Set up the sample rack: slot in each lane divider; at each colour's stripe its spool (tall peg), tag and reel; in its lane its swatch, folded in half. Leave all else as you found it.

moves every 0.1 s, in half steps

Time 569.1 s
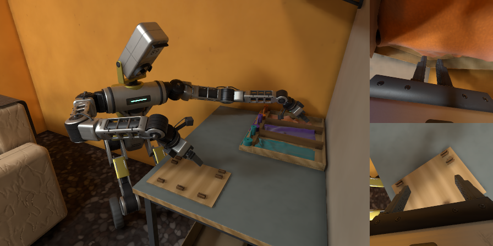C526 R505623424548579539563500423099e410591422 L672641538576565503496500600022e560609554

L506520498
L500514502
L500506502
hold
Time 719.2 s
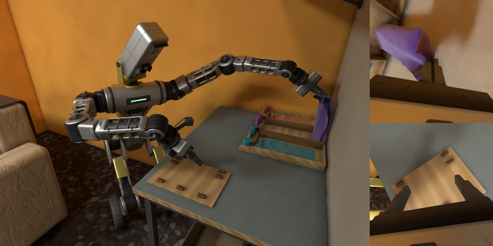C526 R505623424548579539563500423099e410591422 L659591493583554489554416492004e554562540

L490544506498502500500e499496522
L482540509500504504500
L475534513502506506500
L473532515502508506500
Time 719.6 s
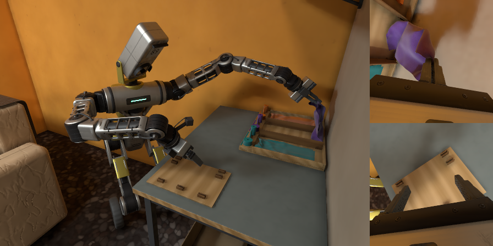C526 R505623424548579539563500423099e410591422 L655599495581556486556417490004e554562546

L473530515500510506500
L473528517502510508500
L471528515504510510500
L471528513504510510500
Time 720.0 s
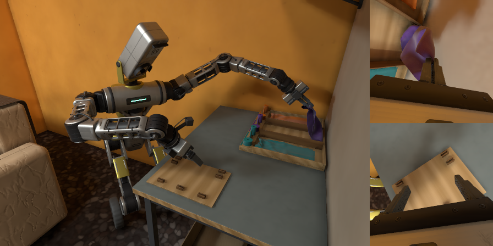C526 R505623424548579539563500423099e410591422 L649605498577561481559421485004e553563555

L472526511504510512500
L473524513504508512500
L474524511504508512500
L471530513504510512500
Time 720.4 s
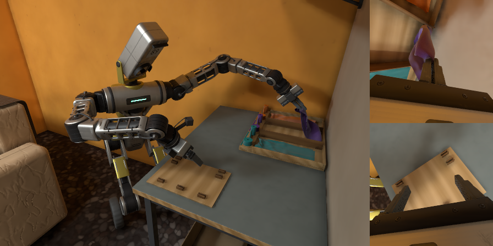C526 R505623424548579539563500423099e410591422 L643610501570568478565427479004e553565562

L471528515504510510500
L475526517504508510500e495508526
L486516511
L496506504500502504500
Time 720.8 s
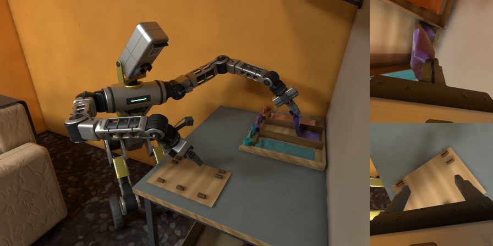C526 R505623424548579539563500423099e410591422 L639615504565572476568431474004e552567567

hold
L500500500
hold
hold
hold
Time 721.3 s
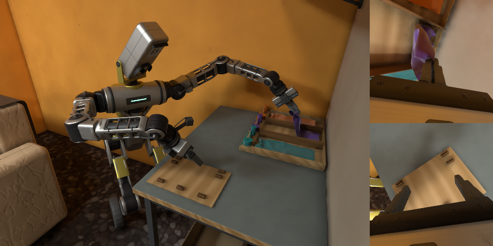C526 R505623424548579539563500423099e410591422 L639615504564573475568431474004e552568567

L488512506504502504500
L476524511506504510500
L467530513506506512500
L469530513505506514500
